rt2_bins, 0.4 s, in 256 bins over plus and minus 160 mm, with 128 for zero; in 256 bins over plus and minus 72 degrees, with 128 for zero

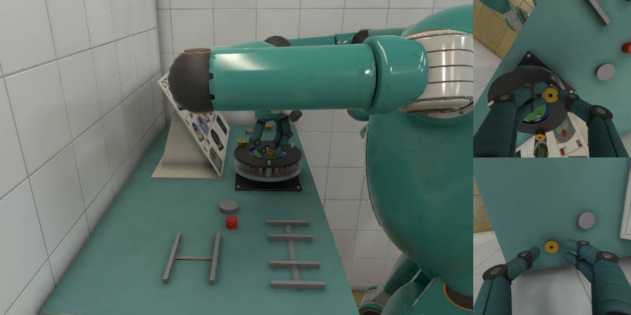R 545 -385 49, 4 2 -100, 93 35 5, 36, tips 0 -27 145, 12 26 146, -12 26 147. L 359 50 109, 6 -8 -100, 44 90 -4, 14, tips 0 16 144, 12 -15 146, -12 -16 145. Base. Camera 41 829 452, 43 -81 -39, -89 -46 0

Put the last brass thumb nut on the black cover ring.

0 128 125 122 128 128 130 183 128 128 128 128 128 128 128 128 128 128 128 128 128 128 128 255 128 128 128 128 128 128 128 128 128 128 128 128
